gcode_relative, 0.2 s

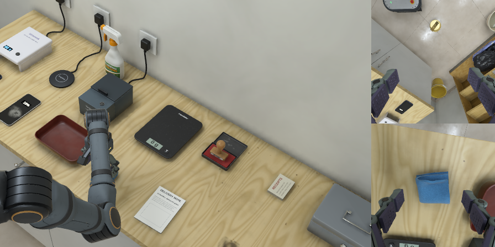R 465 -362 78, -1 0 -100, 61 79 0, 92. L 402 337 398, 0 0 -100, 0 100 0, 106. Camera -559 -385 1431, 65 -16 -74, -15 -99 7

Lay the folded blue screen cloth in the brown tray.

T1 G91 G1 X4.6 Y-4.7 Z-15.7 A-0.3 B-0.2 C2.7 S92.3
T2 G91 G1 X-0.4 Y-0.2 Z0.2
